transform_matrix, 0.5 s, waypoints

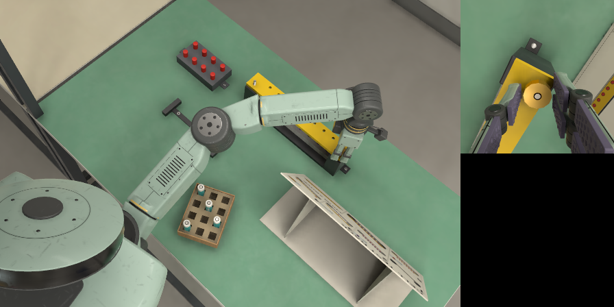R 778 -333 125, 0 0 -100, -96 -27 0, 35. Base. Camera 76 -358 1367, 38 20 -90, 52 -85 3
matrix: 0.271 -0.963 -0.003 0.778 -0.963 -0.271 0.001 -0.333 -0.002 0.003 -1.000 0.125; gripper: 0.035
base: 0.000 0.000 0.000

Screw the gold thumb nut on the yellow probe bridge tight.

matrix: 0.983 -0.182 -0.003 0.778 -0.182 -0.983 -0.003 -0.333 -0.002 0.003 -1.000 0.126
